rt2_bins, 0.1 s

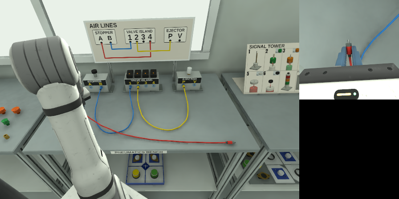R 317 416 86, 7 28 -96, 97 -25 0, 13. Base. Camera -14 -224 648, 65 41 -64, 51 -86 -4

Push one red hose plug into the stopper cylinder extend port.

0 137 136 129 129 127 114 254 128 128 128
